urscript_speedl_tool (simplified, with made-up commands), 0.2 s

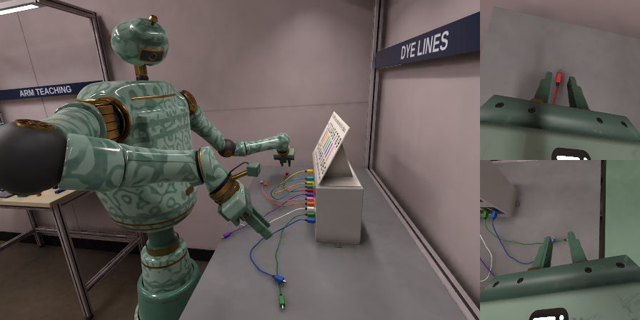R 34 323 523, 62 78 1, 2 0 -100, 30. L 232 456 1408, 18 79 59, 95 0 -30, 30. Base. Camera 528, -2 28 96, 100 8 0

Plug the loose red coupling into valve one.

right: speedl(in_tool([0.000, 0.000, 0.000, 0.00, 0.00, 0.00]), a=5)
right: rq_move(186)
left: speedl(in_tool([-0.024, 0.000, 0.047, 0.01, -0.01, -0.01]), a=5)
left: rq_move(186)
set_base([0.000, 0.000, 0.00])
